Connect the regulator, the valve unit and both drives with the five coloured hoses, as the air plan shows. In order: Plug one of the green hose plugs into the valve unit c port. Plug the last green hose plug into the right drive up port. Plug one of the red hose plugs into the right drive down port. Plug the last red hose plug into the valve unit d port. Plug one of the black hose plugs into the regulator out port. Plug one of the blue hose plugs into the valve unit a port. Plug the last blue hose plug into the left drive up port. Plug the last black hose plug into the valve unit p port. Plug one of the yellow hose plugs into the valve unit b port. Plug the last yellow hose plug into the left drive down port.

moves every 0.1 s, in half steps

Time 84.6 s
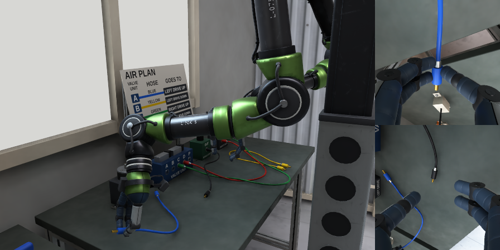C515 R529591501469595496595530490045t500468646i512531647m488530646e639512527 L458605412471596499541511410007t500512644i512490646m488488646e548528410

L465486408486510507500
L469488423488508507500
L476490441491506506500
L484494466
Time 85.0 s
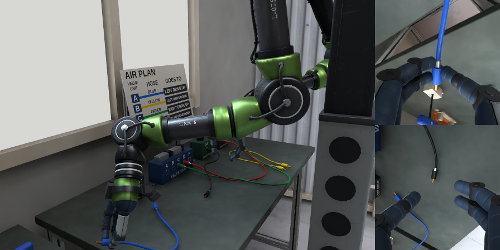C515 R529591501469595496595530490045t500468646i512531647m488530646e639512527 L454604400468595495537507407007t500512644i512490646m488488646e548528413

hold
hold
hold
hold
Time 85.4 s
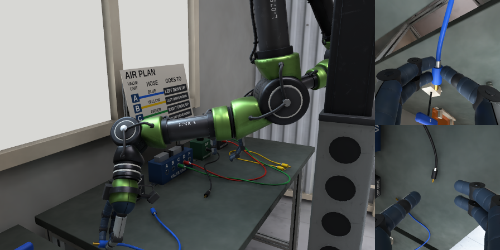C515 R529591501469595496595530490045t500468646i512531647m488530646e639512527 L453603398467594494536506407007t500512644i512490646m488488646e548528414

hold
hold
hold
L510502514500504500500
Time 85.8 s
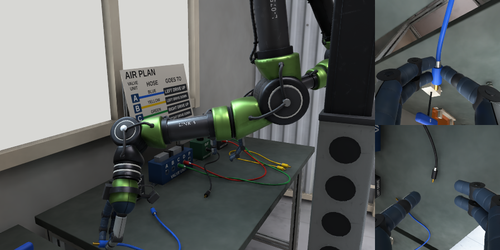C515 R529591501469595496595530490045t500468646i512531647m488530646e639512527 L453603398467594494536506407007t500512644i512490646m488488646e548528414

L524504530501510498500
L543506555502516497500
L557506573504522498500
L568508590506526499500
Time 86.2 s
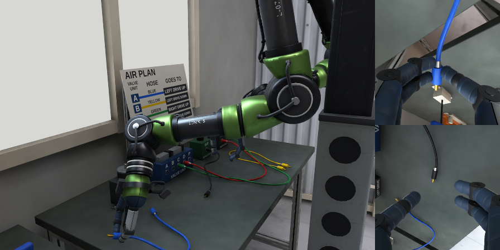C515 R529591501469595496595530490045t500468646i512531647m488530646e638512527 L460604408468595498527507404007t500512644i512490646m488488646e553527410

L574510599507530497500
L577512605508532495500
L579512606508532495500
L580512607509532494500
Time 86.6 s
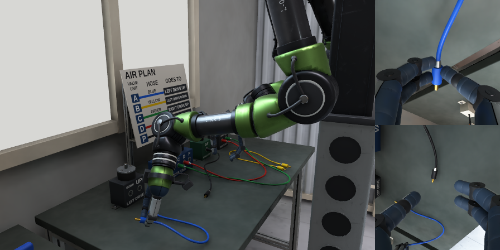C515 R529591501469595496595530490045t500468646i512531647m488530646e639512527 L473606427470595506509510401007t500512644i512490646m488488646e557524398

L579512606507534493500
L578512608508534491500
L574512610509534489500
L568510616508534488500
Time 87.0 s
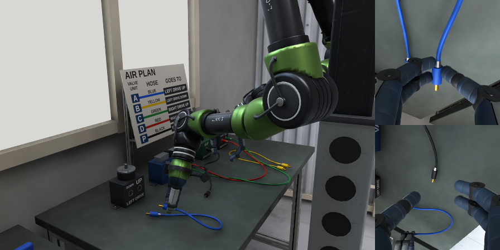C515 R529591501469595496595530490045t500468646i512531647m488530646e638512527 L486608446476596516489513401007t500512644i512490646m488488646e549524388

L559510622508534488500
L545508629505534489500
L532508631504532491500
L520506635501532491500
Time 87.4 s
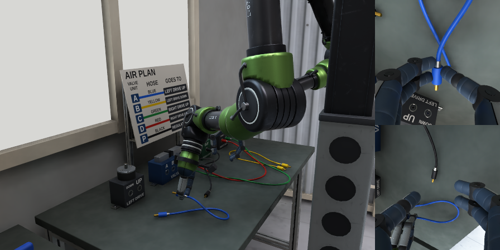C515 R529591501469595496595530490045t500468646i512531647m488530646e638512527 L494610468485596522471517406007t500512644i512490646m488488646e537527394

L510504635501532491500
L502504635498532492500
L500502636500532493500
L500502636500532493500
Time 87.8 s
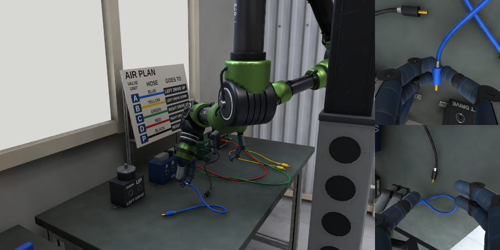C515 R529591501469595496595530490045t500468646i512531647m488530646e638512527 L494611492494597523454518413007t500512644i512490646m488488646e530530412

L497504632501532491500
L487508618500528486500
L473514600498522482500
L463516571497512479500
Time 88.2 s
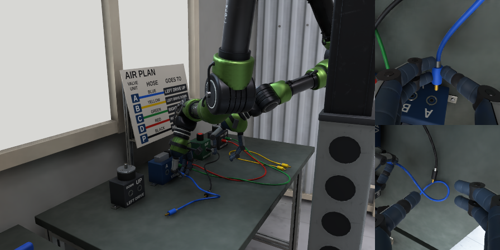C515 R529591501469595496595530490045t500468646i512531647m488530646e638512527 L491613512506597522443521421007t500512644i512490646m488488646e523528433

L462516544496506481500
L472512520497502486500
hold
hold
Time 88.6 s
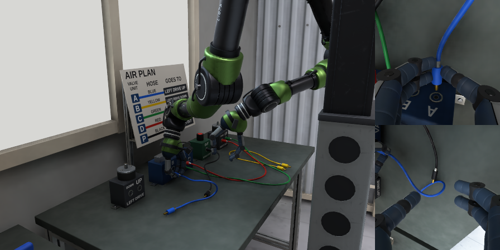C515 R529591501469595496595530490045t500468646i512531647m488530646e638512527 L487615517514597520443525422006t500512644i512490646m488488646e518524444

hold
hold
hold
hold
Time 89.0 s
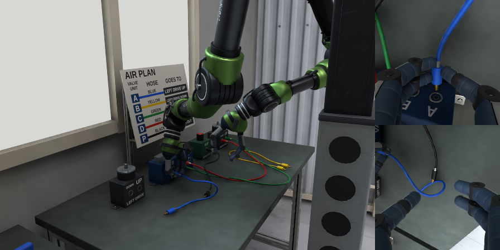C515 R529591501469595496595530490045t500468646i512531647m488530646e639512527 L487615517514597520443525422006t500512644i512490646m488488646e518524444

hold
hold
hold
L497498501
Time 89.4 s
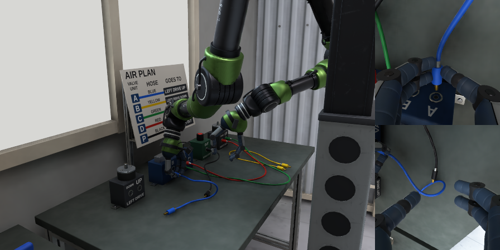C515 R529591501469595496595530490045t500468646i512531647m488530646e638512527 L487615517514597520443525421006t500512644i512490646m488488646e518524444

L491498503499502497500
L487498506
L487498506499502497500
L488500507
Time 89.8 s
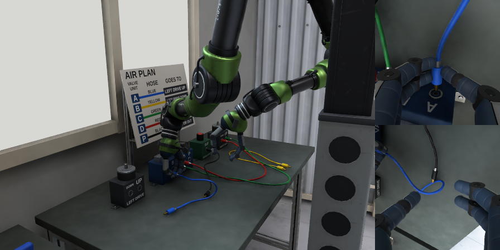C515 R529591501469595496595530490045t500468646i512531647m488530646e638512527 L485615518516597520443525422006t500512644i512490646m488488646e516523446

L488498507
L488498507
L491498503
L490498505
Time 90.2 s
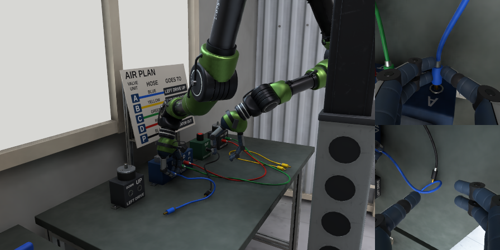C515 R529591501469595496595530490045t500468646i512531647m488530646e638512527 L483615519516597520443525422006t500512644i512490646m488488646e515522448

L490498505
L488498507500500500500
L487498508
hold
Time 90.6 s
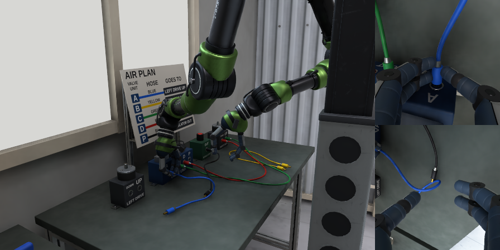C515 R529591501469595496595530490045t500468646i512531647m488530646e639512527 L482615520516597519443525422006t500512644i512490646m488488646e514521450

L492498505
hold
hold
hold
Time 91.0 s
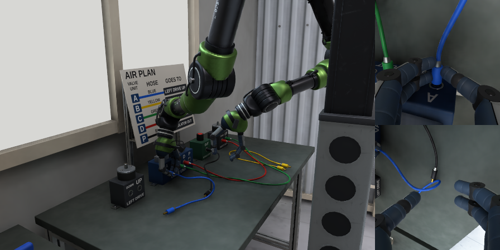C515 R529591501469595496595530490045t500468646i512531647m488530646e639512527 L482615520516597519443525422006t500512644i512490646m488488646e514521451

L487496508
L480496513
L474496519
L469494522
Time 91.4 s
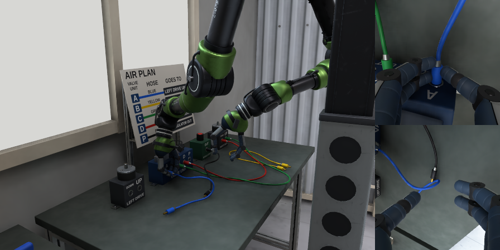C515 R529591501469595496595531490045t500468646i512531647m488530646e639512527 L480615521517597519442525422006t500512644i512490647m488487646e512520452

L469494522
L470494521
L470494521
hold
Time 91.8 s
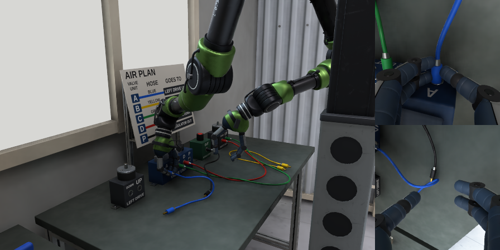C515 R530591500469595496595531490045t500468646i512531647m488530646e639512527 L480615521517597518442525422006t500511644i512489647m488487646e511519454

L479496515
L490496508
L496498502
L503498499
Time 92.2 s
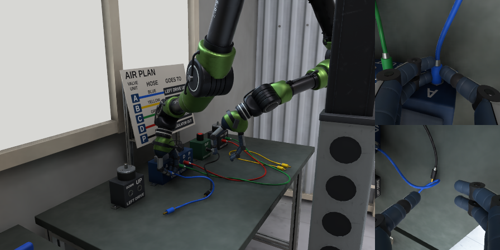C515 R529591501469595496595530490045t500468646i512531647m488530646e638512527 L480615521516597519442525422006t500511644i512489647m488487646e512520453

L504498498
L505500496
L505500496
hold
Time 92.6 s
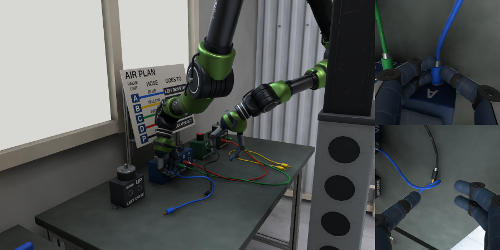C515 R529591501469595496595530490045t500468646i512531647m488530646e638512528 L480615521516597519443525422006t500511644i512489647m488487646e513521451

hold
L504498498t500479489i500519490
L503498499t500486493i500513493m500514494
Lt500499499i500501498m500502498
Lt500508502i500492500m500494500
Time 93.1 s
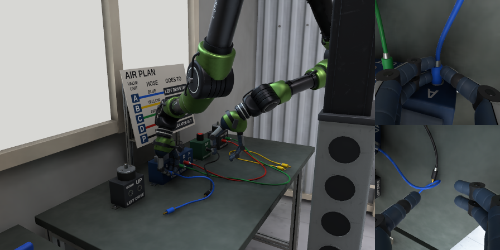C515 R529591501469595496595530490045t500468646i512531647m488530646e638512528 L481615521516597519443525422007t500512644i512489646m488487646e513521451

Lt500510502i500491500m500492500
L502500497t500509502i500491501m500492501
Li500496500m500496500
Lt500501500m500499500
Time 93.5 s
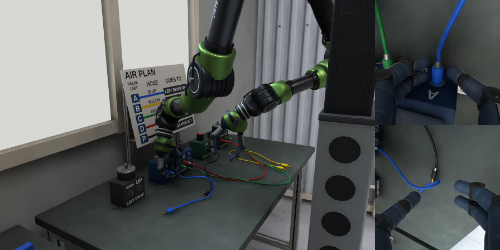C515 R529591501469595496595530490045t500468646i512531647m488530646e639512527 L481615521516597519443525422026t500522646i512480647m488479647e513521451

hold
hold
L501498496
Lt500499500
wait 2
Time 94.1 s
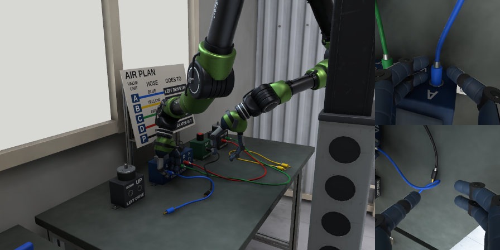C515 R529591501469595496595530490045t500468646i512531647m488530646e639512527 L481615520516597519443525422024t500521646i512480646m488479646e513521451

R505500515498512499500 L500480493
R508504536498524496500 L504460486501500506500t500504500i500496500m500496500
R513506564496544495500 L525442476505498522500t500511500i500490500m500490500
R516508585495558492500 L547438461505490539500i500490500
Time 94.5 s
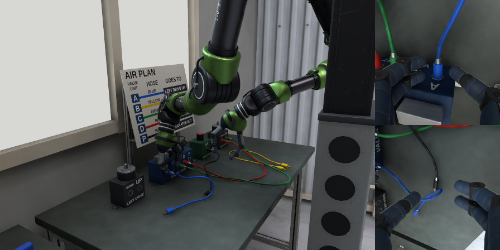C515 R530592508471596499592528473045t500468646i512531647m488530646e640511523 L483608518509597521442522422036t500527646i512474646m488474647e516524446

R522510602495572492500 L552448438507470545500
R523512615497580493500 L542464418506446538500
R523512622498584492500 L521484402505428525500
R522512627500586493500 L505500398506418513500
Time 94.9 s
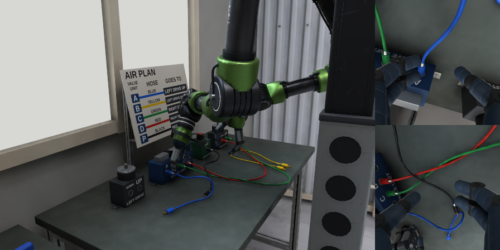C515 R534594528477597508571522433045t500468646i512531647m488530646e640513506 L489602505481596522466514407045t500532646i512469646m488470647e525529429

R524512628500586493500 L497512395504416505500
R527512627502586494500 L494520396503414499500
R530510627503586495500 L496528397499414497500
R536510624505588496500 L496534400496416495500
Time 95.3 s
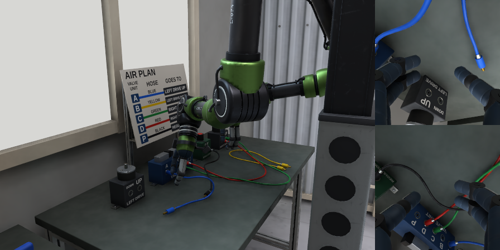C515 R538596551487598517530520407045t500468646i512531647m488530646e628518492 L488606487472595511516516403045t500532646i512469646m488470647e528530419

R543508624507588497500 L496536407493422496500
R552504622508586498500 L497536417493430496500
R564502618507584500500 L498530434494444498500
R574498613508584503500 L498522451496458499500
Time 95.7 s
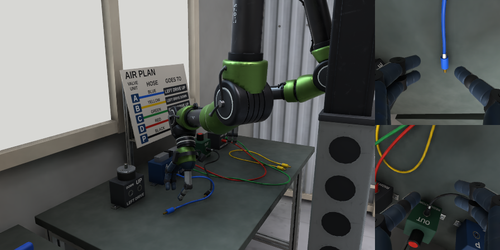C515 R548597572497597524480523405045t500468646i512531647m488530646e612524490 L487612473473596496554512416045t500532646i512469646m488470647e529530416

R585496603509580508500 L500512471497476501500
R594492597508578513500
R605488588507572514500
R611486582505568518500
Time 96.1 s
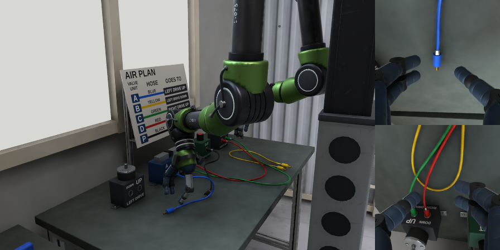C515 R564596589501596527438522425045t500468646i512531647m488530646e600527490 L487613470473596493560511421045t500532646i512469646m488470647e529530415

R617484574506564520500
R619482570504562524500 L501500498
R622480565502560525500
R623478564499558528500
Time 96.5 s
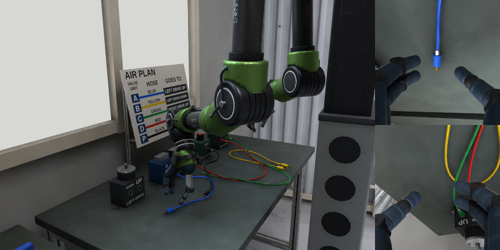C515 R584593601497596529413511453045t500468646i512531647m488530646e590528493 L487613470473596493559511420045t500532646i512469646m488470647e529530415

R624480559496556528500
R624478559493556529500
R617480555492552526500
R607480548491548525500
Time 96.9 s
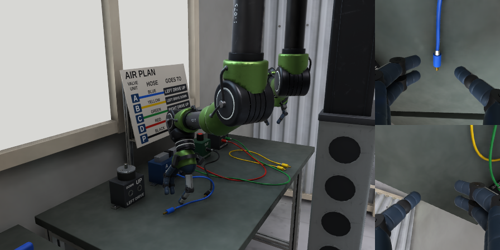C515 R604590612489596527402493483045t500468646i512531647m488530646e586530506 L487613470473596493559511420045t500532646i512469646m488470647e529530415

R586486537492538519500
R563488527493528514500
R536492514
hold
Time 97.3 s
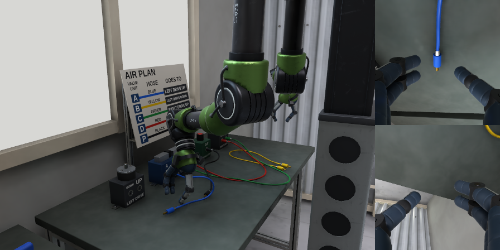C515 R614589617485596525401485499045t500468646i512531647m488530646e588529518 L487613470473596493559511420045t500532646i512469646m488470647e529530415

hold
hold
hold
hold
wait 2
